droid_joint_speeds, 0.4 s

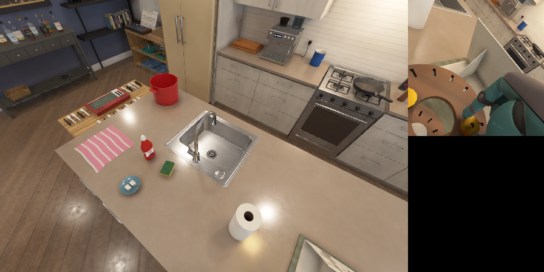R joints -24 112 47 -10 -76 15, 604 230 1174, 0 -1 -100, 99 15 0, 0, tips 2 35 122, 29 58 122, 7 35 81, -9 30 75, -18 32 65. Torso joints 680. Base. Camera 673 801 1932, 61 22 -76, 36 -93 2

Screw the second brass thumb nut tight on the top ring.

[0.00, 0.00, 0.000, 0.00, 0.00, 0.00, 1.00, 0.012, -0.003, -0.002, -0.010, 0.002, 0.001, 0.000, 0.000, 0.000, 0.000, 0.000, 0.000, 0.000, 0.000, 0.000, 0.000, 0.000, 0.000, 0.000]
